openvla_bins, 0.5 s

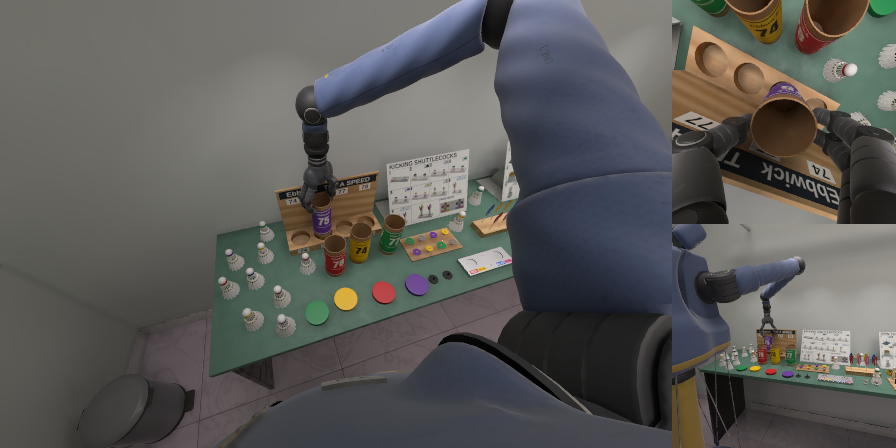R -59 -84 856, 0 66 75, -76 49 -43, 71, tips 0 -49 177, 15 45 178, -15 45 178. Base. Camera 812, 0 -66 -75

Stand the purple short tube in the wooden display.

129 134 136 128 128 128 95 128 128 128 128 128 128 128 128 128 128 128 128
